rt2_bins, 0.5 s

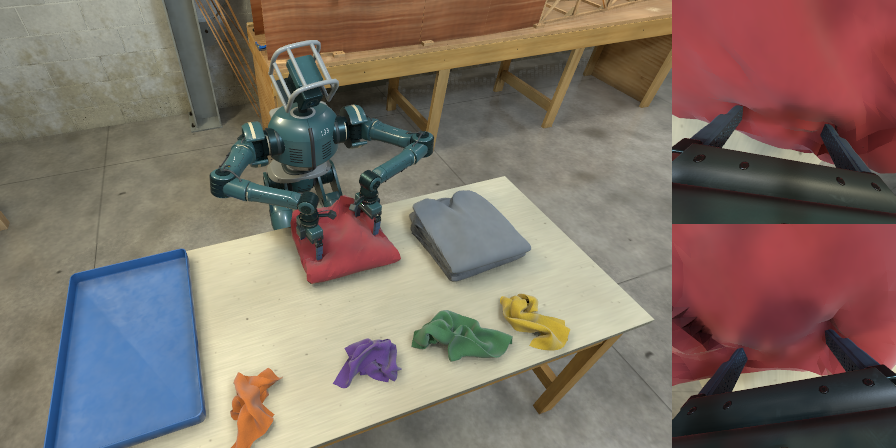R 490 -117 845, 0 -1 -100, 97 24 0, 109. L 435 126 838, -1 0 -100, -97 -24 1, 109. Base. Camera 1464 -357 1938, -67 23 -70, 33 95 0

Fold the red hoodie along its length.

0 128 128 128 128 128 128 1 128 128 128 128 128 128 0 121 128 128
